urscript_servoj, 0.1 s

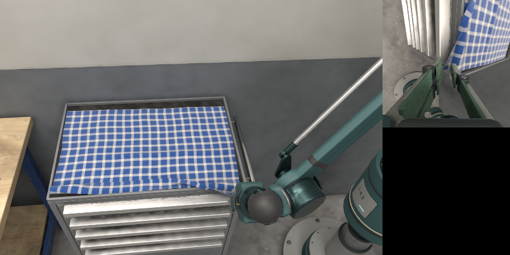R joints -19 27 140 -33 101 16, 708 65 25, 0 -57 -82, 0 -82 57, 24. Torso joints 180. Camera 963 621 1014, -10 -66 -74, -99 11 4
servoj([-0.3366, 0.4743, 2.4507, -0.5769, 1.7640, 0.2811])
rq_move(218)
set_torso([0.180])

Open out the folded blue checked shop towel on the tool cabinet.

servoj([-0.3539, 0.4649, 2.4328, -0.5690, 1.7737, 0.2967])
